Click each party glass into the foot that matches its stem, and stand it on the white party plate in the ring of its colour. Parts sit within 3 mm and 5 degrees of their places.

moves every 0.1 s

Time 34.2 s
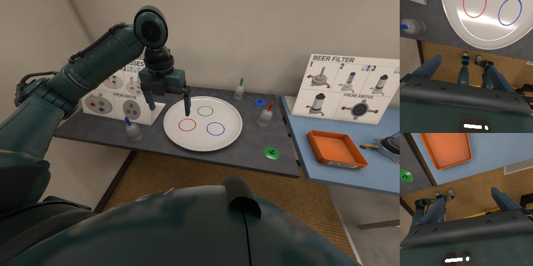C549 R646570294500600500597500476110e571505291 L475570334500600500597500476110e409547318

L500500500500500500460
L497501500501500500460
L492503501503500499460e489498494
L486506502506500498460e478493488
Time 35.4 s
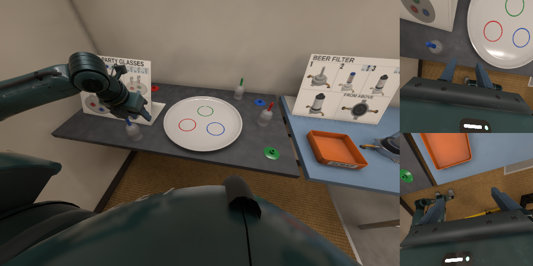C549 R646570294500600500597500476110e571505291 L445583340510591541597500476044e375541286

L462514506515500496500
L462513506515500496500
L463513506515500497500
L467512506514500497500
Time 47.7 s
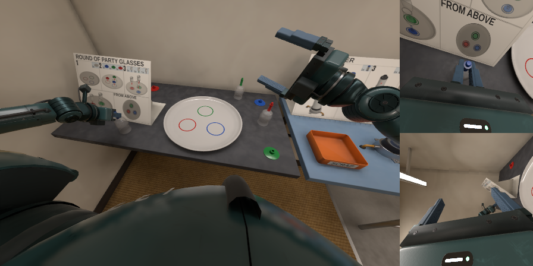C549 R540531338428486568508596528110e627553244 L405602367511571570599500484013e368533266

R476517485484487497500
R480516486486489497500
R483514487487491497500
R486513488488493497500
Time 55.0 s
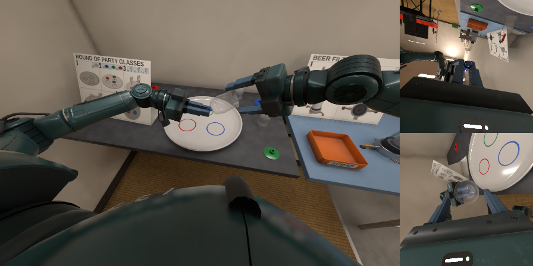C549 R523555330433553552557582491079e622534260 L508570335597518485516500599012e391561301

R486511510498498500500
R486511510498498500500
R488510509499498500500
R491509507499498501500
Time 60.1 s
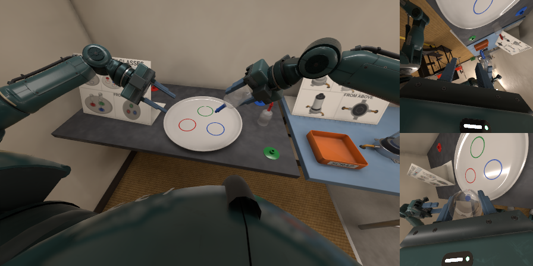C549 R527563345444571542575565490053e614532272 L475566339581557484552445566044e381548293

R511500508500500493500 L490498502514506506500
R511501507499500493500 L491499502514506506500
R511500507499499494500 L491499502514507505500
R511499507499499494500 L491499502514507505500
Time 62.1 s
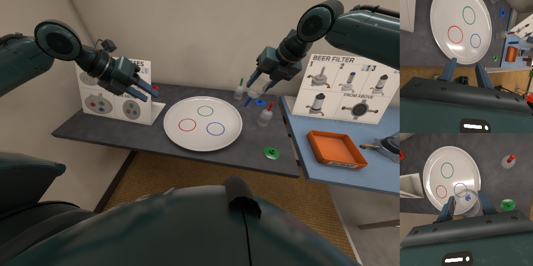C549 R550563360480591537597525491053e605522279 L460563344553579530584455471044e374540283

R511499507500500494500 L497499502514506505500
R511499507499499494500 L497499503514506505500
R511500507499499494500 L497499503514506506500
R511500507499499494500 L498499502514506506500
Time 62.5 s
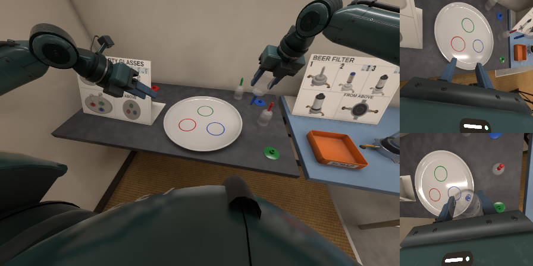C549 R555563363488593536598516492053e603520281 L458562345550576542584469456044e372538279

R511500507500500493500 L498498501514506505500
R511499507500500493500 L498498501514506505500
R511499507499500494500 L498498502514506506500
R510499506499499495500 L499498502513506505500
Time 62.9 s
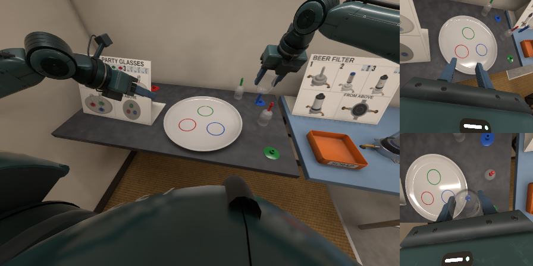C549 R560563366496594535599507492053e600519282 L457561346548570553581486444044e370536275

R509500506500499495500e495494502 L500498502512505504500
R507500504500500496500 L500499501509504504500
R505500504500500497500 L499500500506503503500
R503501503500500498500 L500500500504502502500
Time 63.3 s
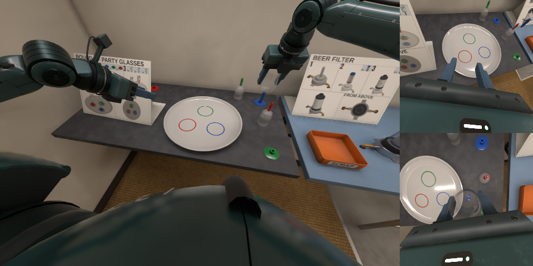C549 R563563367502594534600501493053e599518283 L457561346548565559578499438044e369535272

hold
hold
hold
B503499500
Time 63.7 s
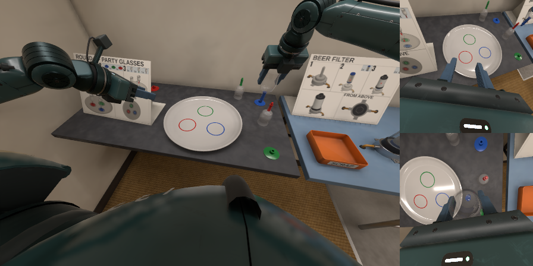C549 R563563368502594534600500493053e598518283 L457561346548564560578501437044e369535272

B513495500
L500500501 B528491500
B541486499
B551482499
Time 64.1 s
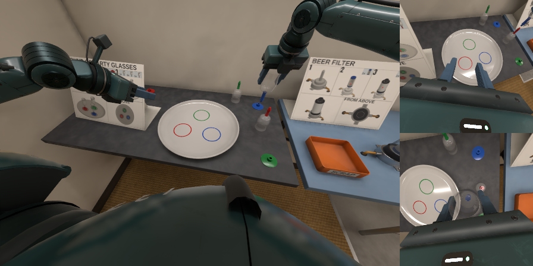C549 R563563368503594534600500493053e597518281 L457561346548564560578501437044e368535269

B556480499
B558480500
B554482500
B547484500
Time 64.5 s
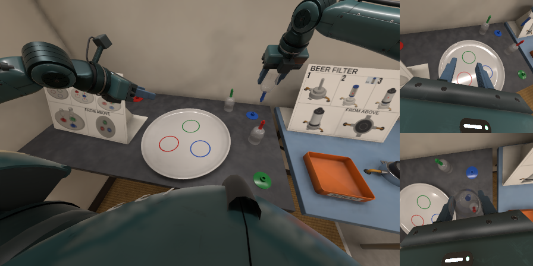C549 R563563368502594534600500493053e597518281 L457561346548565560578501437044e367535269

B535488499
B522493499
hold
hold
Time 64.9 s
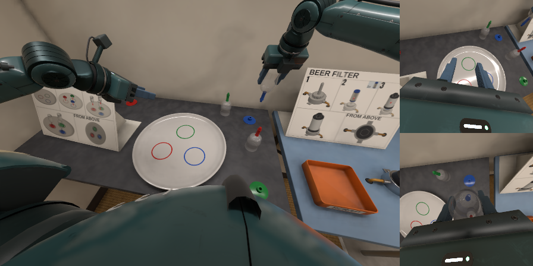C549 R563563368502594534600500493053e598518283 L457561346548565560578501437044e369535271

hold
hold
hold
hold
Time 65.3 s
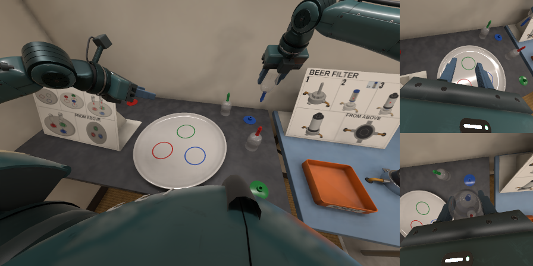C549 R563563368502594534600500493053e598518283 L457561346548564560578501437044e369535272

hold
R501503503
R502507507
R502512511
R503515513
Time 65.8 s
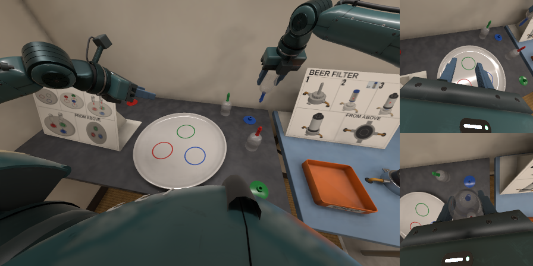C549 R564566370502594534600500493053e597519285 L457561346548564560578501437044e369535272

R504520516
R504523517
R503525517
R504525515
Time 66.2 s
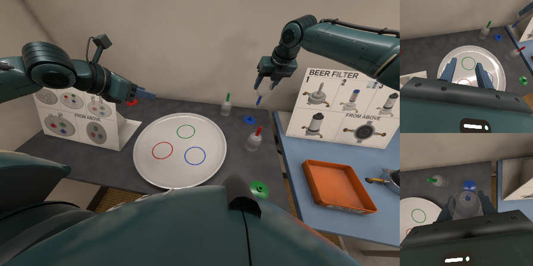C549 R566575377502594534600500493053e592525289 L457561346548564560578501437044e369535272

R503526512
R503526510
R501527508
R501527506e493512505
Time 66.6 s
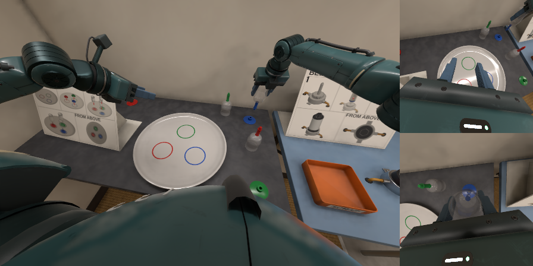C549 R567585381502594534600500493053e589532291 L457561346548564560578501437044e369535272

R500526504e494510504
R501522503
R501517502
R501512501
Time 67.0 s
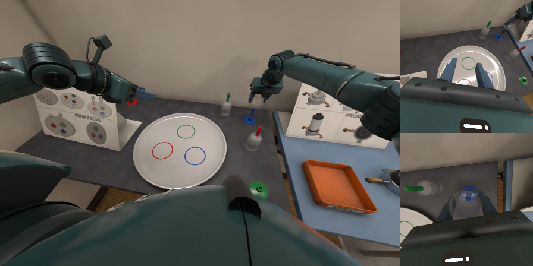C549 R567596383502594534600500493053e587536292 L457561346548564560578501437044e369535272

R500506500
R500502500
hold
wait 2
R500501500
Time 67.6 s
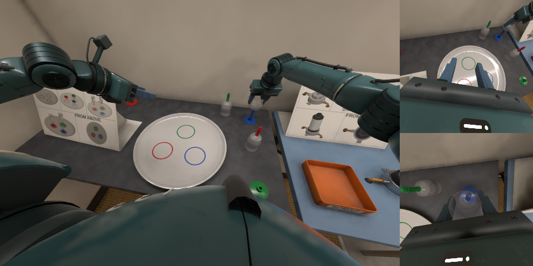C549 R567598383502594534600500493053e587537293 L457561346548564560578501437044e369535272

R500503500
R500505501
R500505501
R500504500
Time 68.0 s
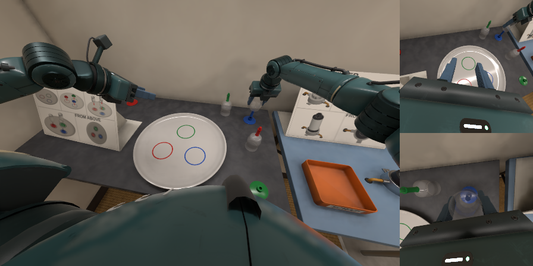C549 R567599383502594534600500493053e586538293 L457561346548564560578501437044e369535272

R501504500
R501504500
R500503500
R500502500
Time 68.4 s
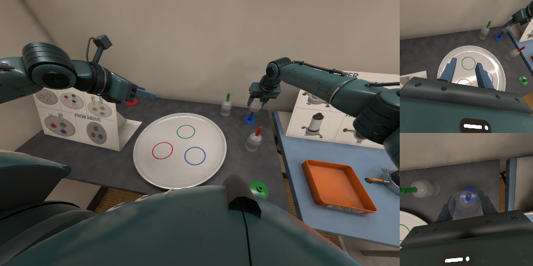C549 R567601383502594534600500493053e586539293 L457561346548564560578501437044e369535272

R500502500
R500502500
R500502500
R500502500
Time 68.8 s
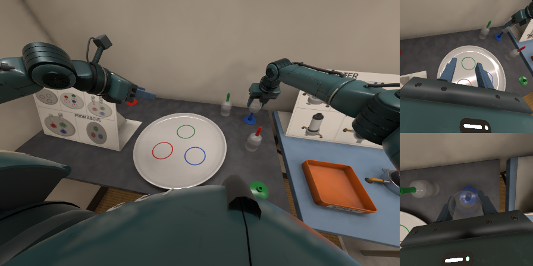C549 R567602383502594534600500493053e586539293 L457561346548564560578501437044e369535272

R500502500
hold
R500501500
R500501500
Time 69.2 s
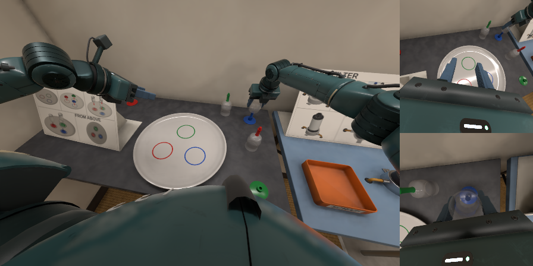C549 R567602383502594534600500493053e586540293 L457561346548564560578501437044e369535272

R500502500
hold
R501502500
hold
R500503499
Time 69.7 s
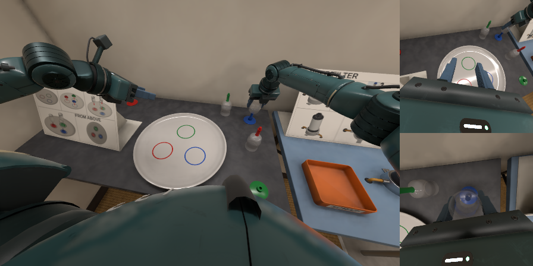C549 R567603384502594534600500493053e586540293 L457561346548564560578501437044e369535272

R500503499
R500504499
hold
R500505500
R500506500
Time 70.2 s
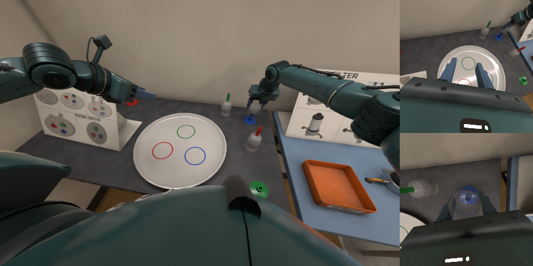C549 R567603384502594535600500493053e586540293 L457561347548564560578501437044e369535272

hold
R500507500
R500508500
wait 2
R500505500
R500502500
R500497500
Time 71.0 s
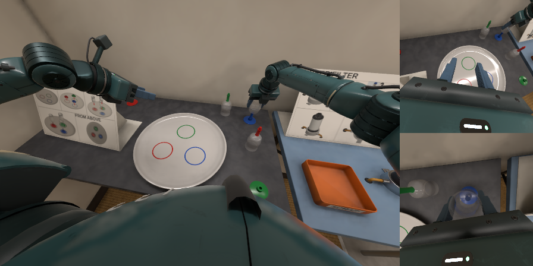C549 R567603383503594534600500493053e586540293 L457561346548564560578501437044e369535272

R500492500
R500488500
R500488499
R500492499
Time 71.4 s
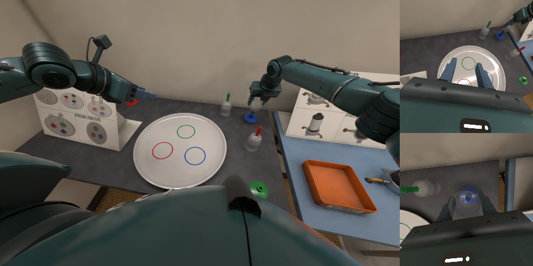C549 R567599383502594534600500493053e587538293 L457561346548564560578501437044e369535272

hold
hold
hold
R497496499500499500500
R495491496
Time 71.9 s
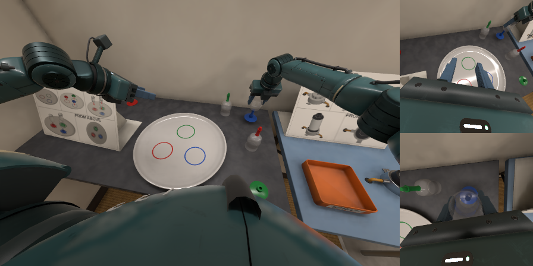C549 R567597383502594534600500494053e587538292 L457561346548564560578501437044e369535272

R492485493500498500500
R489481490500497500500e508485496
R485478487499497500500
R481477484499497500500
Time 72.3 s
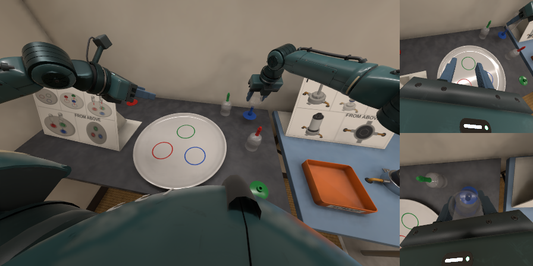C549 R562590379501594534600500497053e590532291 L457561346548564560578501437044e369535272

R479483483500496500500
R479491482500496500500
R477498482500496500500
R476501481499496500500
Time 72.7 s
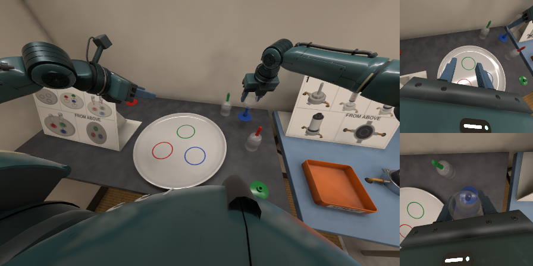C549 R552586371499594534600500503053e593529289 L457561346548564560578501437044e369535272

R474502480499495500500e502496498
R473501479500495500500e501495499
R471501478500495501500e499494500
R471502478500496501500
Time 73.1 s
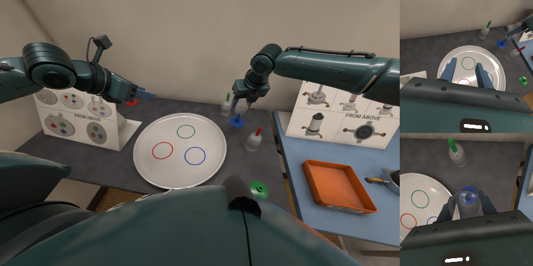C549 R540586362497594534599500510053e593527289 L457561346548564560578501437044e369534272

R470502478500496500500
R470502479500495500500
R469501478500495500500
R469501477499495500500
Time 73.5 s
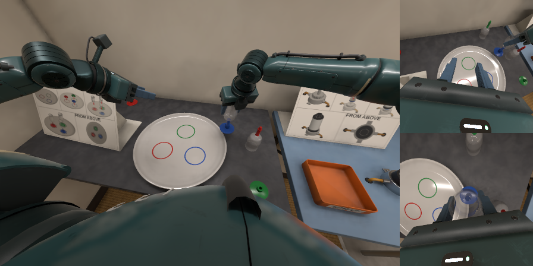C549 R527587353495594534599500517053e591526290 L457561346548564560578501437044e369535272

R468501477499495500500
R470502478500495500500
R471502478500496500500e488497505
R472502478500496500500e487495505
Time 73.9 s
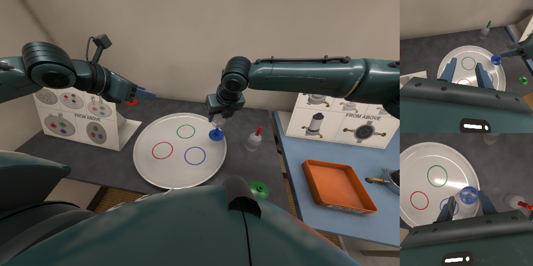C549 R515588344493594533597500523053e586525292 L457561346548564560578501437044e369535272

R472502479500495500500
R473503480500495501500
R474503481499496501500
R476504482499496500500
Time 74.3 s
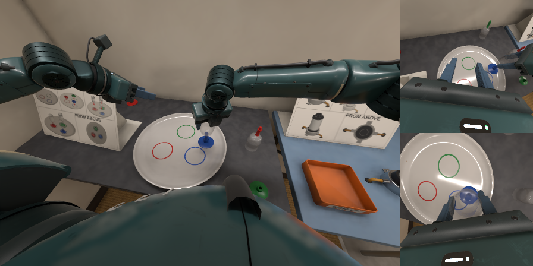C549 R503589335490594532596500529053e580525294 L457561346548564560578501437044e369535272

R478510483500496500500
R480516484500496500500
R483519487500496500500
R487519490500497500500e490506503
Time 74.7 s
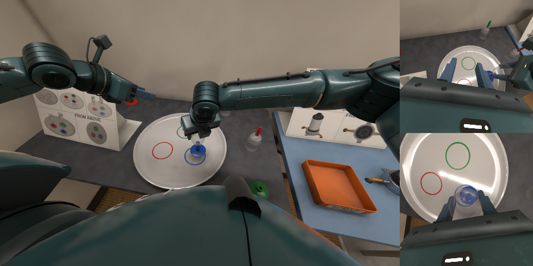C549 R495595329488594532594500535053e575528296 L457561346548564560578501437044e369535272

R491516492500498500500
R493511494
R496506497500499500500
hold
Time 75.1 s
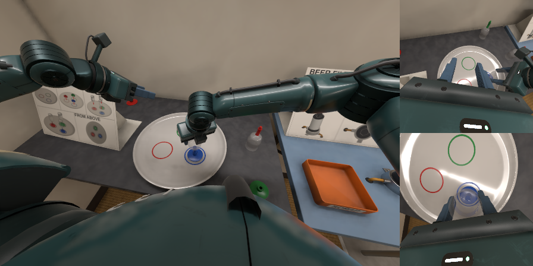C549 R493599327488594532593500536053e572529297 L457560346548564560578501437044e369535272

hold
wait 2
R500501500
R499502500
R499503500
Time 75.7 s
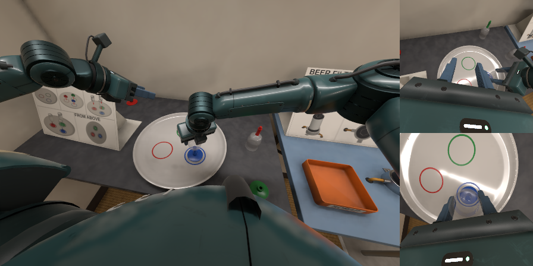C549 R493599328488594532593500536053e572529297 L457560346548564560578501437044e369535272

R499504500
hold
R500502500
R500502500
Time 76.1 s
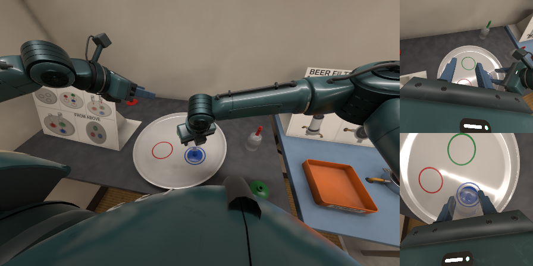C549 R493601328488594532593500536053e571530297 L457560346548564560578501437044e369535272

hold
R500502501
hold
R500500500
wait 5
R500500500500500500535
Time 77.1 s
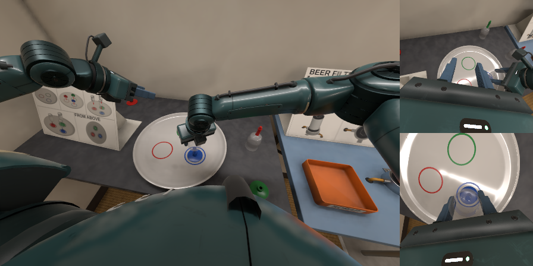C549 R493601328488594532593500536053e571530297 L457560346548564560578501437044e369535272

hold
hold
hold
hold
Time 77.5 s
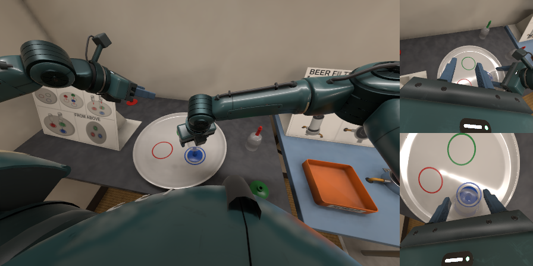C549 R493601328488594532593500536081e571530297 L457560346548564560578501437044e369535272

hold
hold
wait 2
R500496499
R500491499
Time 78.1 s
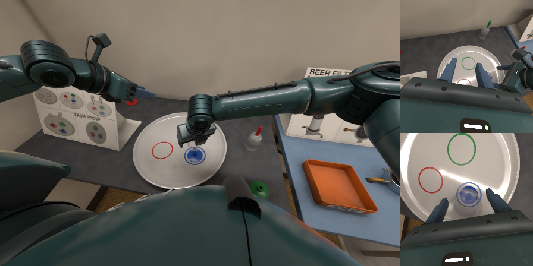C549 R493600327488594532593500536088e571530297 L457560346548564560578501437044e369535272

R501485498
R501480498
R501475497
R502472496
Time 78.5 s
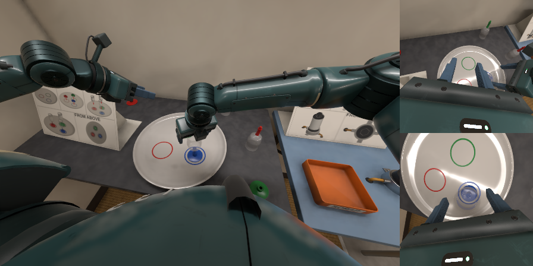C549 R493592326488594532593500536088e573526297 L457560346548564560578501437044e369535272

R501474496
R500478497
R500484498
R501488499
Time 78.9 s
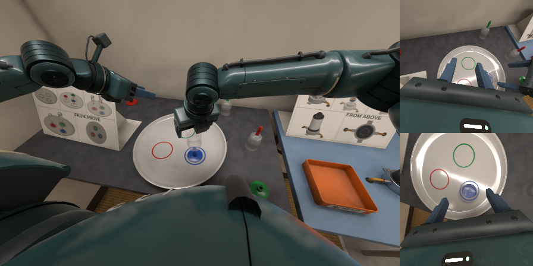C549 R493583325488594532593500536088e574521296 L457560346548564560578501437044e369535272

hold
R500498500
hold
hold
R503498500500501502500e506497498
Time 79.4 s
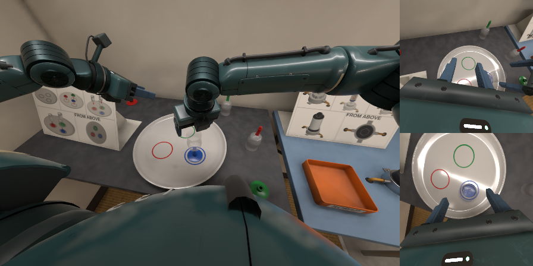C549 R493581325488594532593500536088e574521295 L457560346548564560578501437044e369535272

R507495500500502504500
R512492500499504507500
R515490500499505509500
R518487500498506512500
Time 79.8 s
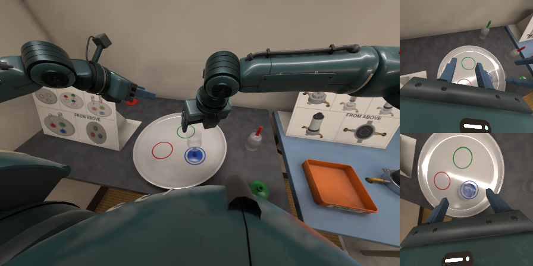C549 R499577325479592532595511531088e582521293 L457561346548564560578501437044e369535272

R521485500498507514500
R523484500498507515500
R522485499498507514500
R522484500498507514500
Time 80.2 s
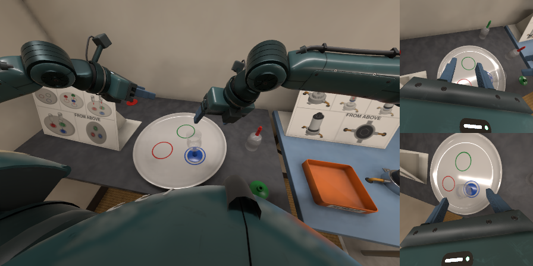C549 R508571325463587533593531520088e598524285 L457561346548564560578501437044e369535272

R522484500498507515500 L501500500
R522483501499508515500e531507474 L506500502
R522483500498508515500 L513500504
R522483501498507514500 L520501507499499501500
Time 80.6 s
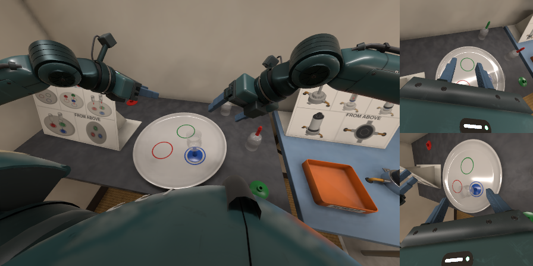C549 R517563325449578536585551509088e612528274 L461561348548565560578500437044e370537275

R522484501498507514500 L526502509
R522482501499507515500 L533503512499499501500
R523482500498507515500 L537504514499498501500
R523482501498507515500 L540505514
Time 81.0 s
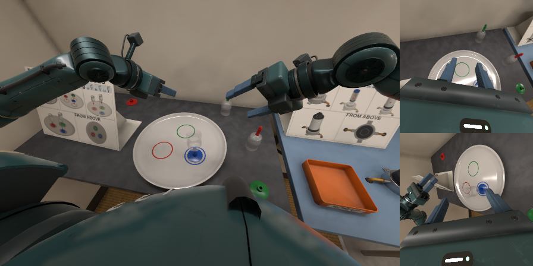C549 R527556325437567540573568500088e621532262 L475562353546566559579501439044e380546293

R523483502498507514500 L539507515499498501500
R520486501499506512500 L537507515499498501500
R516488501499506511500 L537508516499498501500
R511491500499504508500 L535510517
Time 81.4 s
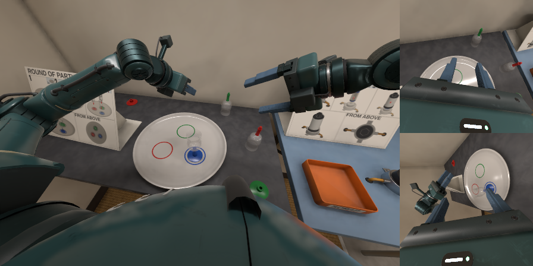C549 R534550325430556545559580492088e626536251 L491565359543568559581501441044e396553309

R508493500499503505500 L534512518499499500500e534506522
R505497500499501503500 L532512518499498501500
R502499500 L532510519499498501500
L532511519
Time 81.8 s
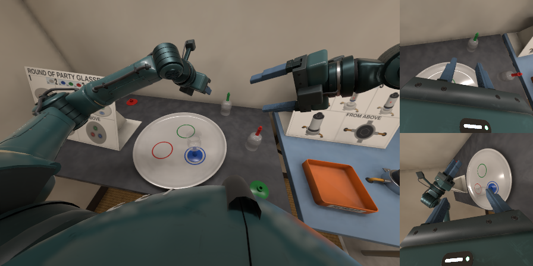C549 R536549325429554545556582491088e627536249 L505570367541569559582501443044e411555317

L530512519499499500500
L528513519499498501500
L528513519
L527515520
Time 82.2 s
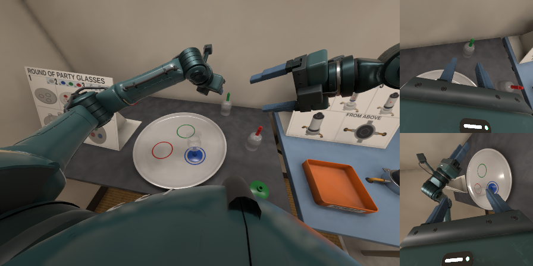C549 R536549325429554545556582491088e627536249 L517576375539571559583501444044e425557322

L525517521
L523521521
L522524520
L519523519
